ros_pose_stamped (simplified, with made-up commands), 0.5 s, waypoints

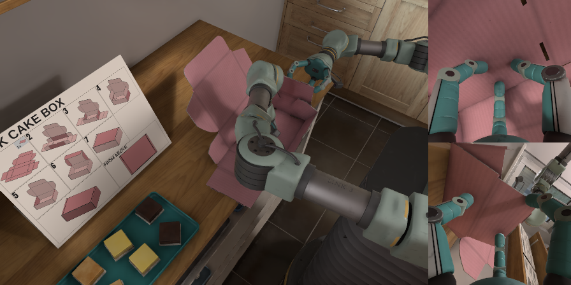R 502 -169 960, -1 99 -14, 0 14 99, 85, tips 0 -50 147, 43 25 146, -44 25 146. L 543 23 877, 1 -1 -100, -2 100 -1, 38, tips 0 27 146, 21 -17 146, -23 -14 147. Base. Camera 246 633 1686, 37 -50 -78, -80 -61 1
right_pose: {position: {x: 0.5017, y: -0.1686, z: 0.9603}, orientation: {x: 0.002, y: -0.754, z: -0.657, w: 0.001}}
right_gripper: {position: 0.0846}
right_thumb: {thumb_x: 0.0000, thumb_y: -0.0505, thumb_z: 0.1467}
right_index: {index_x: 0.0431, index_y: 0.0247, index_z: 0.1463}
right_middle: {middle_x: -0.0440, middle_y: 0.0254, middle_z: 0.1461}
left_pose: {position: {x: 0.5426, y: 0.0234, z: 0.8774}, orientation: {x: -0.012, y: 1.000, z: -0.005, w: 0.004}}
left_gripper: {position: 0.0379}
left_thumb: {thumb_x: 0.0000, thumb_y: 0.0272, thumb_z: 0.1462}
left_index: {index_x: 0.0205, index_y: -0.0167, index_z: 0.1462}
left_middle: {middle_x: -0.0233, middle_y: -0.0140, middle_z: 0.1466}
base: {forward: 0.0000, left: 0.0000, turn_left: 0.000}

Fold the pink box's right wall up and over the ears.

right_pose: {position: {x: 0.5162, y: -0.1777, z: 0.9603}, orientation: {x: 0.065, y: -0.750, z: -0.656, w: 0.063}}
right_gripper: {position: 0.0800}
right_thumb: {thumb_x: 0.0000, thumb_y: -0.0503, thumb_z: 0.1467}
right_index: {index_x: 0.0345, index_y: 0.0264, index_z: 0.1458}
right_middle: {middle_x: -0.0440, middle_y: 0.0252, middle_z: 0.1462}
left_pose: {position: {x: 0.5393, y: 0.0259, z: 0.8675}, orientation: {x: -0.007, y: 1.000, z: 0.002, w: -0.001}}
left_gripper: {position: 0.0459}
left_thumb: {thumb_x: 0.0000, thumb_y: 0.0309, thumb_z: 0.1473}
left_index: {index_x: 0.0317, index_y: -0.0134, index_z: 0.1480}
left_middle: {middle_x: -0.0231, middle_y: -0.0149, middle_z: 0.1465}
base: {forward: 0.0001, left: 0.0001, turn_left: 0.000}
